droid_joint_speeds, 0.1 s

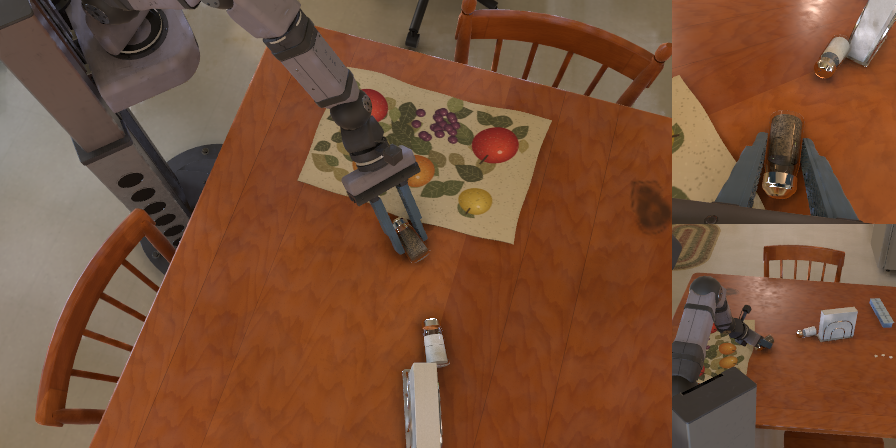R joints 52 52 96 -111 26 137, 354 -553 20, 6 -74 -67, -100 -8 0, 39. Torso joints 716. Camera 115 -861 1166, 11 33 -94, 90 -44 -5

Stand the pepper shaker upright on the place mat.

[0.00, -0.09, 0.04, 0.10, -0.02, -0.11, 0.85, 0.001]
